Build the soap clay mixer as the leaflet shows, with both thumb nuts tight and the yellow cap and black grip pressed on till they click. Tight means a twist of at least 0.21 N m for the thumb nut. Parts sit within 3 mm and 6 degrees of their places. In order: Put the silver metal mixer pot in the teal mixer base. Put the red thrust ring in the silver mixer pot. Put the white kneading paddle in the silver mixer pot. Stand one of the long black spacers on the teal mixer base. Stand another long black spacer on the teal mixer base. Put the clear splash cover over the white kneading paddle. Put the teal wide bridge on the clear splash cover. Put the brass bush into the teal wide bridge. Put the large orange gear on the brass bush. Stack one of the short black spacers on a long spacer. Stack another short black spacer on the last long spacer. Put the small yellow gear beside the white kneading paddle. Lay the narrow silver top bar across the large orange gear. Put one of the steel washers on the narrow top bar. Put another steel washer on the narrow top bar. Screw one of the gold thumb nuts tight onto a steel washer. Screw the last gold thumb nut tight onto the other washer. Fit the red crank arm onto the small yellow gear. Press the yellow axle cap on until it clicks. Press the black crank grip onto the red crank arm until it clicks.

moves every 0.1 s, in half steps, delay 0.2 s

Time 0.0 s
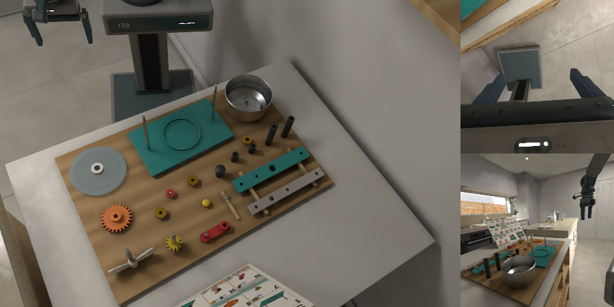C560 R411681429500600500402500481110e439568493

hold
B505500500
B518500500
B533500500
B539500500
B534500500
B519500500
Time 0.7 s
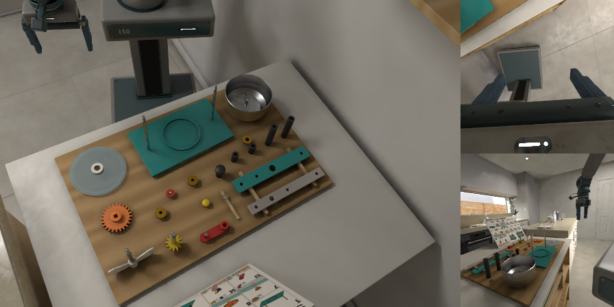C560 R413681420500600500402500481110e440568486

B507500506
B506500519
B513500538
R504502495 B519501554
B523501564
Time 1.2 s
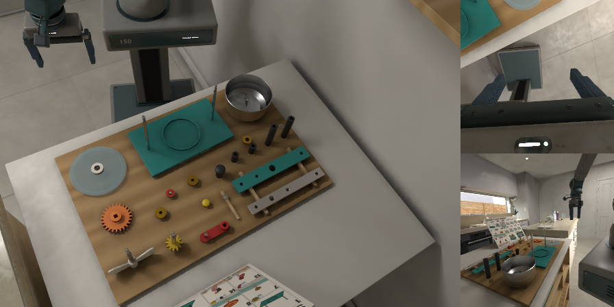C560 R418681411501600500403500478110e443568475

B525502567
B525502565
B522501559
B518501546
B512501531
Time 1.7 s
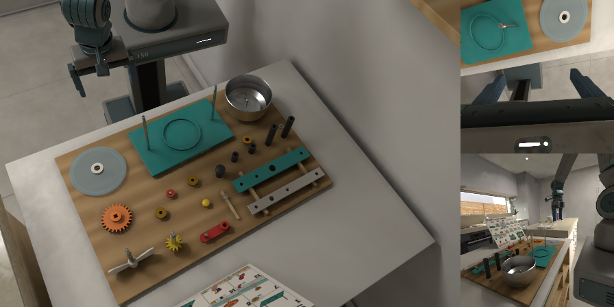C560 R447681394500600500411500455110e455568464

B505500514
R497500499
hold
hold
R500500500
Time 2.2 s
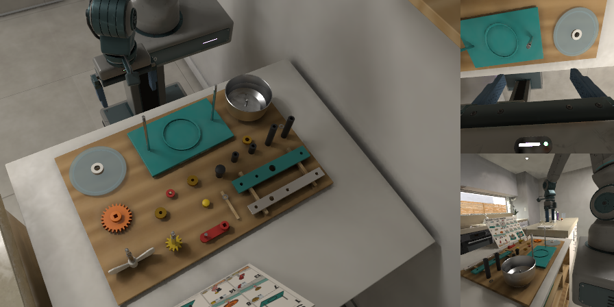C560 R456681390500600500414500448110e461568459

hold
hold
hold
hold
hold
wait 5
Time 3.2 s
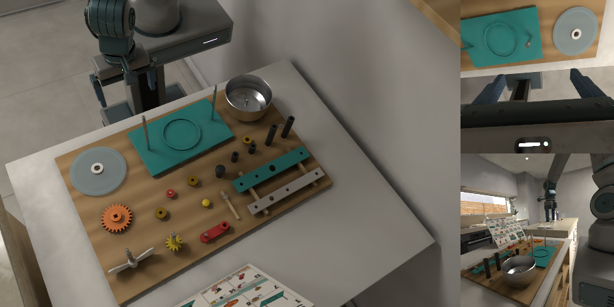C560 R456681390500600500414500449110e460568459

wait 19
R506500501500498500500
R511500502500494500495
R522500504500486500500
R533500506502480499494
R546500510502476499500
R554502512502470499494
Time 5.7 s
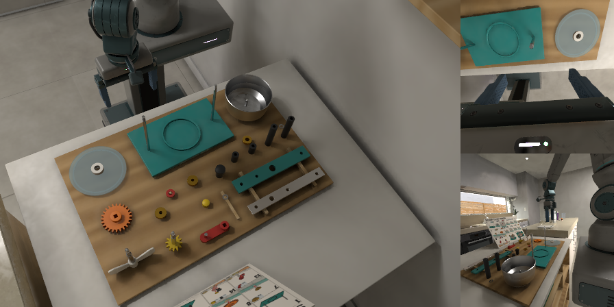C560 R458681391500600500417500444105e461568460

R558500511501466497500
R561500512501466497493
R561500512502466499500
R559500513502464499494
R558500511502464499500
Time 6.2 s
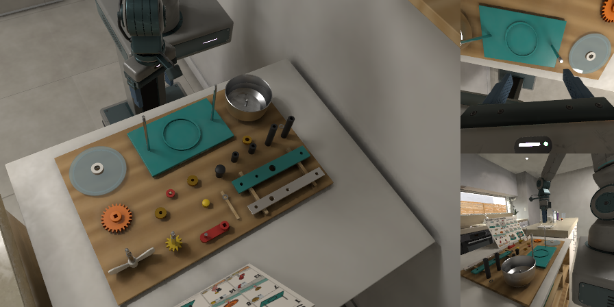C560 R473682394502600501436502423086e463568461

R559500513502464499494
R561500512502466499500
R561502512502466499493
R559502513502464499500
R559500513503464498494
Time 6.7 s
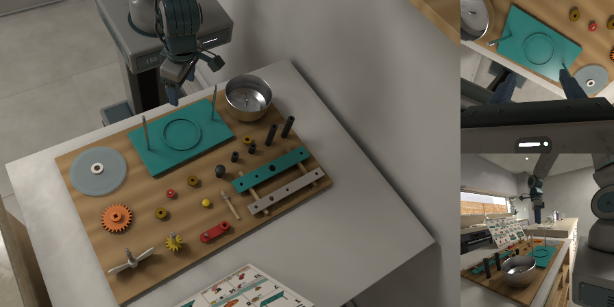C560 R489682397501600503464504407074e466568460

R562500513504466499500
R559500513503466501493
R559502513502466499500
R563504515502464499494
R569506516502464499500
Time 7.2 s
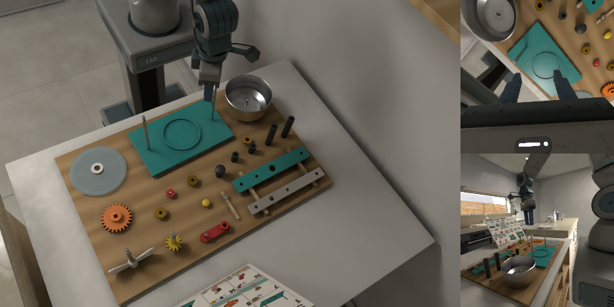C560 R506682400500600506497506400054e470569457

R576510519503466501493
R582514522503466501500
R586522524503466501494
R586534524503466501500
R582546524503470501496
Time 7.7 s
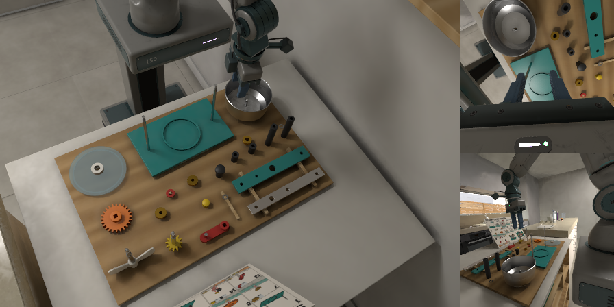C560 R526684405497600508530508405041e477572450

R565564521503476501500
R543578517502484499500
R518576512500492500500
R503562508
R499542506
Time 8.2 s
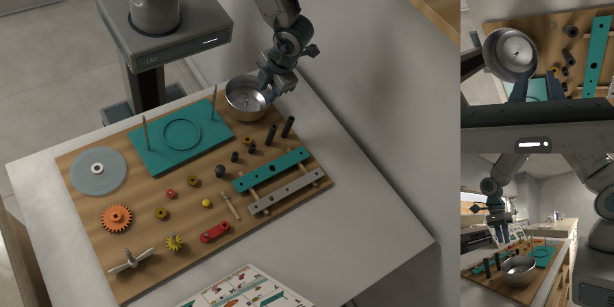C560 R545699411494599510552511415031e491581438

R499526503
R498512501
hold
hold
hold
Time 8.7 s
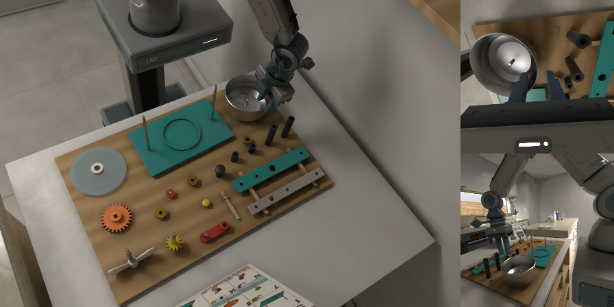C560 R545709413494599509553511416031e496586434

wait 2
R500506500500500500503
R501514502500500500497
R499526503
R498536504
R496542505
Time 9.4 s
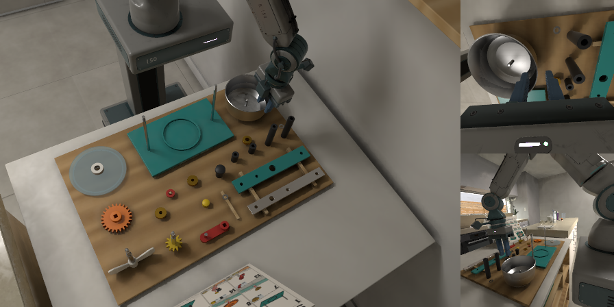C560 R545711413494599509553511416028e496586433

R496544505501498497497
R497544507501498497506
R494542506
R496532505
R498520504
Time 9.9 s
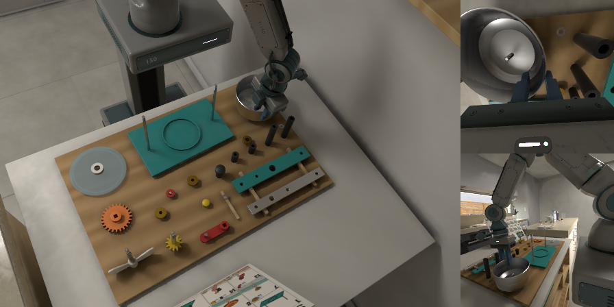C560 R545723414495599509554511416025e500592429

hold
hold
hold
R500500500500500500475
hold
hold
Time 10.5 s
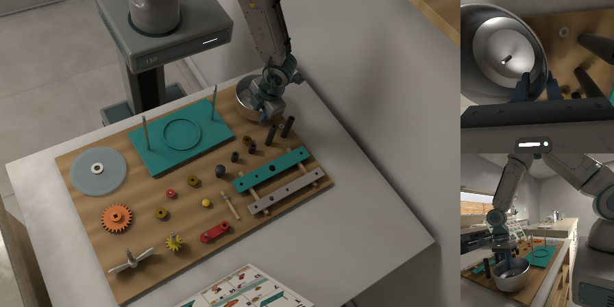C560 R544726414495599509554511416025e503594427

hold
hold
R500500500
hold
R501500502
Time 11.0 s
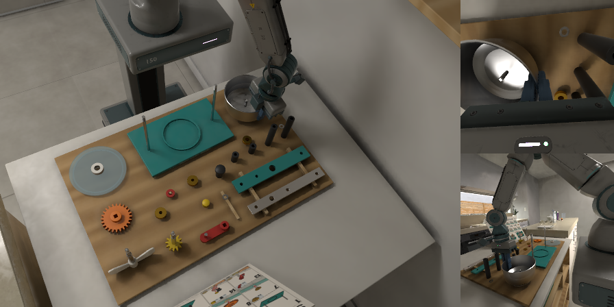C560 R544727414495599509554511416004e503594427

hold
R501496502
R500490500
R500478500
R498462501
R498446501
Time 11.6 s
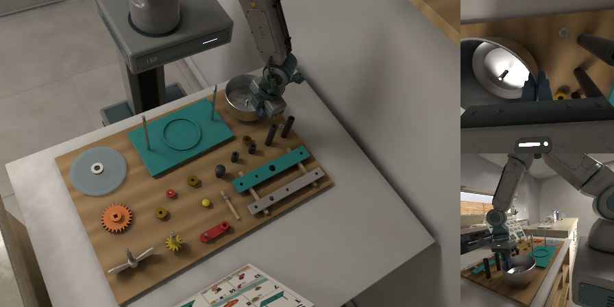C560 R544726414495600509554510416004e503594428

R498432501
R500422500
R500414500
R498410501
R498410501
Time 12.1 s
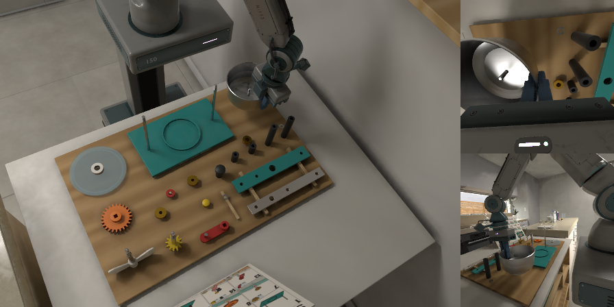C560 R544711414495600509554510416004e495585434

R500410500
R501410497
R491414494
R474422484
R457438471501502502500
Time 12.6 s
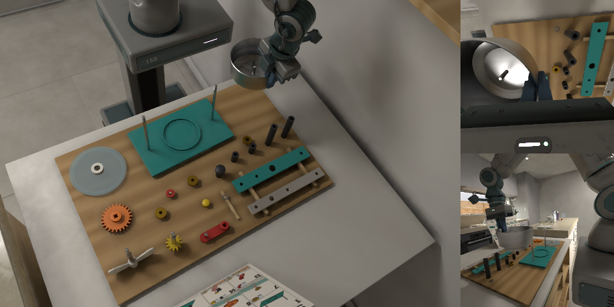C560 R544687414495599509554510416004e485576445

R439460459
R428480454
R424492452
R424498452503500501500
R425498449
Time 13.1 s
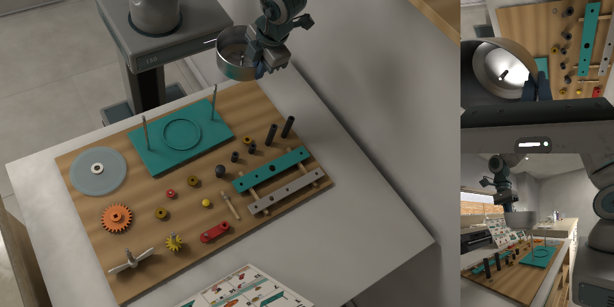C560 R531673406495599509553510416004e476571452

R424498452501500502500
R425498454
R427504456
R427514453
R436532459
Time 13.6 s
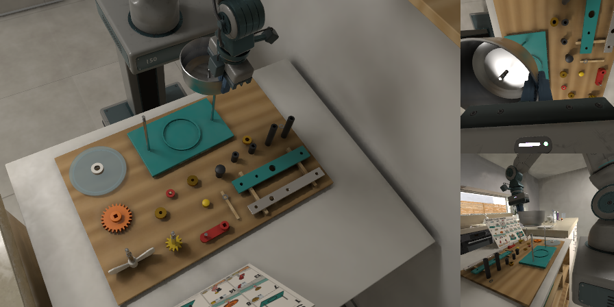C560 R511673393495599509553510416004e470571451

R452554472
R473574485
R488582493
R498586497
R500586500
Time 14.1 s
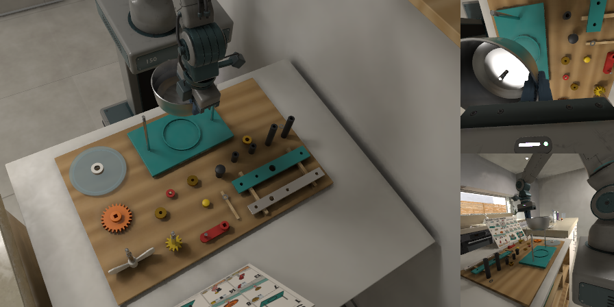C560 R497685384495599509553510416004e468574442

R501582502
R499576503
R498566501
R500552500
R500536500
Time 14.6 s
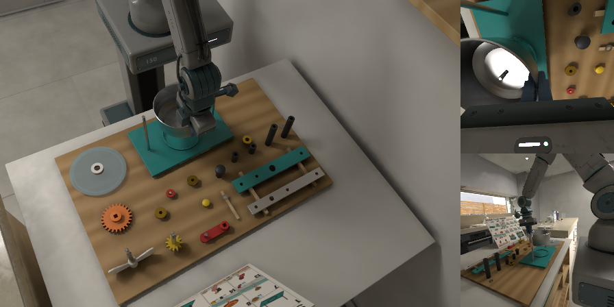C560 R496708383495599509553510416004e471583428

R499522503
R499510503
hold
hold
hold
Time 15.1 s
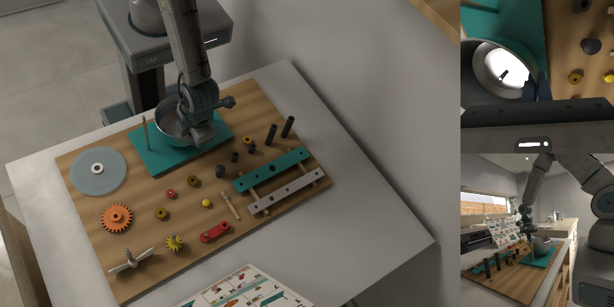C560 R496718383495599509553510416004e473587422

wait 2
R500498500
R500500500
R500504500502500503500
R498508501
R499508503502500503500
R498508501
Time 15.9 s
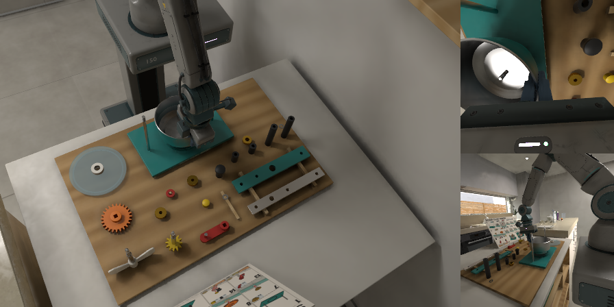C560 R496719383494599510553511416004e473588421

R498508501
R500510500501500502500
R500508500
R500508500
R499506503
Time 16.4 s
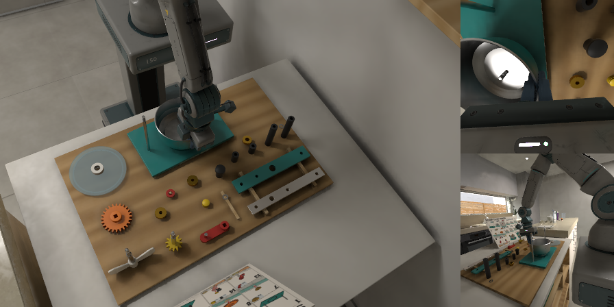C560 R496722383493599510553512416004e475590419

R499504503
R500502500
hold
hold
R500498500
